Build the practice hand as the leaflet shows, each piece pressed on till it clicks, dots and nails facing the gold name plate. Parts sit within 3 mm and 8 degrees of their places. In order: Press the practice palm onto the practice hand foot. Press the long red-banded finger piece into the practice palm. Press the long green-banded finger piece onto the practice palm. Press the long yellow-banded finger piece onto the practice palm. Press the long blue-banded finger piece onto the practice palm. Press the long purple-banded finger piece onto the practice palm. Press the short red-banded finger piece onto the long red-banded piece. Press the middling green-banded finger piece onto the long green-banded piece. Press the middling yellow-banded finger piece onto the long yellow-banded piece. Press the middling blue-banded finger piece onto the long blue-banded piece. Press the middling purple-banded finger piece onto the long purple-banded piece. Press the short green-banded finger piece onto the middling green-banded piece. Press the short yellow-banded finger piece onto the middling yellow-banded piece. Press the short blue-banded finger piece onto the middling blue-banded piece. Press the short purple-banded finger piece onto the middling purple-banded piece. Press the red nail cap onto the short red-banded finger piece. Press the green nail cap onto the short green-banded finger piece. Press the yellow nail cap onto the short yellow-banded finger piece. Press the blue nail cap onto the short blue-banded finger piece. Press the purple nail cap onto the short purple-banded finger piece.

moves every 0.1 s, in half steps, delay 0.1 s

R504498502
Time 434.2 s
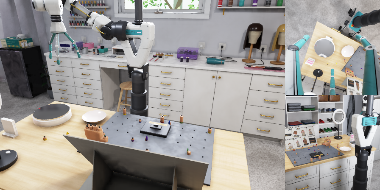C524 R382572552500600500592500460175t500404700i583548700m417548700e364487638

B500502503
B500506511
B501512522
B501518533
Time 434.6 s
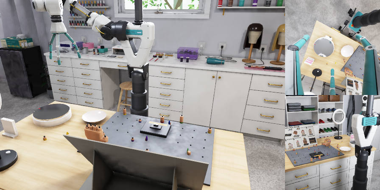C524 R385572548500600500593499463175t500404700i583548700m417548700e365487633

B501524544
B501529554
B501533562
B501537569
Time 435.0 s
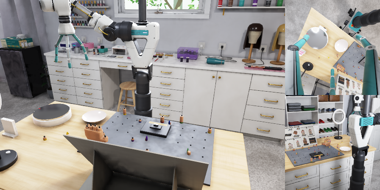C524 R407572528500600500597500477175t500404700i583548700m417548700e374486609

B501540575
B500542580
B500543582
B500544583
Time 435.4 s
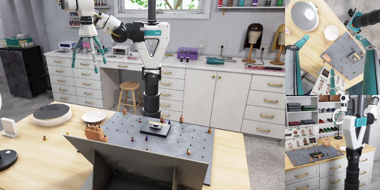C524 R438572508500600500600500496175t500404700i583548700m417548700e388486585

B500544583
B500543581
B501540577
B501537571
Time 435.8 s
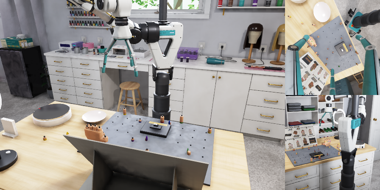C524 R486572490500600500598500522175t500404700i583548700m417548700e420487549

B500534564
B500530556
B501525547
B501519537
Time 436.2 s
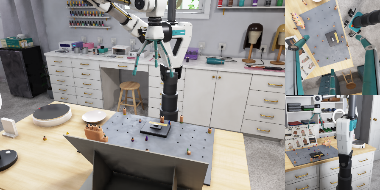C524 R517572486500600500593500538175t500404700i583548700m417548700e442487533

B501513525
B500507514
hold
hold
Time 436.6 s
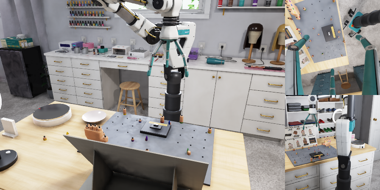C524 R527572486500600500591500542175t500404700i583548700m417548700e449488529

hold
hold
hold
hold
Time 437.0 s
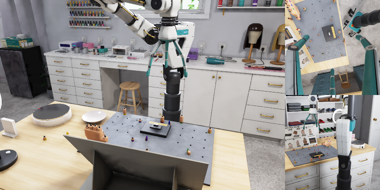C524 R526572486500600500591500542175t500404700i583548700m417548700e449487529

R503496504
R497496501
R491494496498500499500
R481492489496500500500e481510511
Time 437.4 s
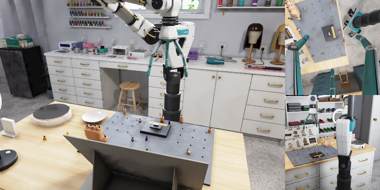C524 R526572486500600500591500542175t500404700i583548700m417548700e449487529

R470488484496498500500e478510518
R458486478493498501500e474510523
R449484473493496501500e467514528
R438482468491496500500e463518531
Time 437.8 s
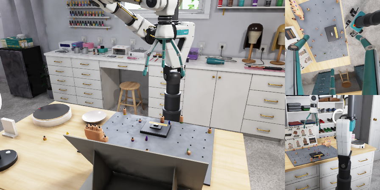C524 R521570482500600497590501543175t500404700i583548700m417548700e447488532

R428480466491496500500e460522537
R418480463490496502500e457526539
R411482464490496502500e456530541
R404484465492494503500e454534540
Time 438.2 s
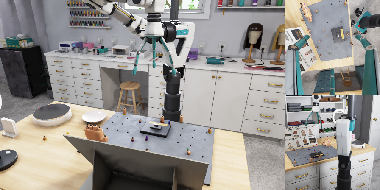C524 R507567475501600492589503545175t500404700i583548700m417548700e439492539

R397490469492492503500e453540542
R392494471493490501500e453544542
R390500474495490502500
R390506476495488502500
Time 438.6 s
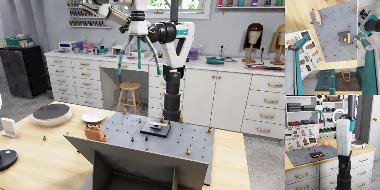C524 R489566469501599488587505550175t500404700i583548700m417548700e431498546

R392516480496486503500
R395522483498484504500e460566528
R400530488501482503500e464572520
R408536489501480503500e468572516
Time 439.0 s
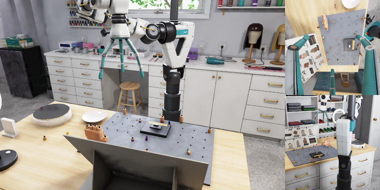C524 R472570465502599487582506557175t500404700i583548700m417548700e425508551

R417542489502478501500e473572509
R426546489504476502500e479570503
R435550491504474502500e484568497
R444550491505472503500e488564492
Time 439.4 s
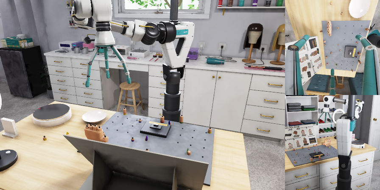C524 R460576463504599488575505566175t500404700i583548700m417548700e422516552

R453550491505470504500e492560489
R461548488505470504500e496558480
R470548488505470504500e500552478
R476544486505470503500e502544477
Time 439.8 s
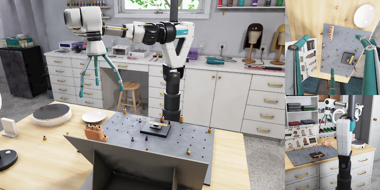C524 R452585461504600492563504577175t500404700i583548700m417548700e420526551

R482540487507472503500e505538476
R484534488506472505500e506534474
R488528488505474504500e507532472
R490524489505476504500e508526475
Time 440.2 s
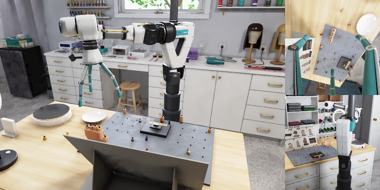C524 R448592459503600496550502587175t500404700i583548700m417548700e420533547

R494518490505478504500e507522477
R495516491503480504500e508516479
R497510492503482504500e506514478
R498508495503486504500
